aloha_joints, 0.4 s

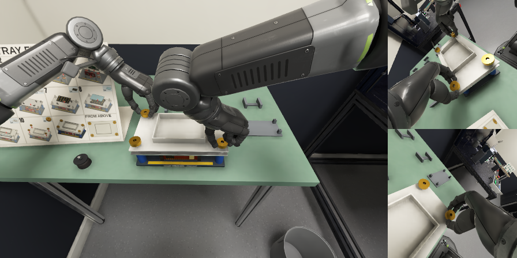R joints 138 8 -114 103 109 -101 154, 441 -66 104, -1 0 -100, 30 -95 0, 24, tips 14 28 124, 25 67 126, 6 66 125, -10 43 56, -22 41 51. L joints 104 39 -79 74 121 -85 -59, 559 159 105, 0 0 -100, 11 99 0, 24, tips 15 -28 125, 24 -67 126, 6 -66 126, -10 -43 56, -22 -42 51. Torso joints 163. Base. Head 1 35. Camera 180 2 422, 69 1 -72, 1 -100 0
[1.822, 0.680, -1.371, 1.292, 2.109, -1.477, -1.031, 0.25, 0.015, -0.028, 0.125, 0.024, -0.067, 0.126, 0.006, -0.066, 0.126, -0.010, -0.043, 0.056, -0.022, -0.042, 0.051, 2.414, 0.139, -1.983, 1.801, 1.897, -1.771, 2.691, 0.25, 0.014, 0.028, 0.124, 0.025, 0.067, 0.126, 0.006, 0.066, 0.125, -0.010, 0.043, 0.056, -0.022, 0.041, 0.051, 0.163, 0.000, 0.000, 0.000, 0.013, 0.609]

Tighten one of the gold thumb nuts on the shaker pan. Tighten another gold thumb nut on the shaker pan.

[1.883, 0.845, -1.464, 1.629, 1.830, -1.138, -0.282, 0.32, 0.015, -0.024, 0.124, 0.025, -0.072, 0.125, 0.006, -0.071, 0.126, -0.011, -0.042, 0.057, -0.021, -0.041, 0.051, 2.446, 0.286, -1.946, 2.053, 1.601, -1.580, 2.270, 0.31, 0.014, 0.024, 0.124, 0.025, 0.069, 0.126, 0.006, 0.069, 0.125, -0.010, 0.043, 0.056, -0.021, 0.041, 0.051, 0.163, 0.000, 0.000, 0.000, 0.012, 0.609]
